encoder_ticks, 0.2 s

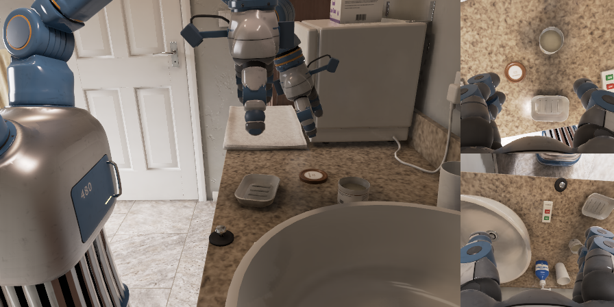R joints 5 34 13 85 -30 67 -71, 531 -197 285, 0 0 -100, 0 100 0, 115, tips 0 -72 116, 15 70 117, -15 70 117. L joints -16 55 -10 77 -20 33 104, 645 69 178, 35 -6 -93, -16 -99 1, 93, tips 0 59 116, 15 -57 118, -15 -57 118. Torso joints 282. Camera 533 -662 408, -8 92 -39, 100 6 -5
2109,2433,2196,3011,1710,2814,1235,115,0,-72,116,15,70,117,-15,70,117,1864,2668,1932,2920,1822,2425,3233,93,0,59,116,15,-57,118,-15,-57,118,282

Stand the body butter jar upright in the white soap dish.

2108,2434,2196,3010,1710,2815,1235,115,0,-72,116,15,70,117,-15,70,117,1857,2724,1927,2888,1815,2365,3241,93,0,59,116,15,-57,118,-15,-57,118,282
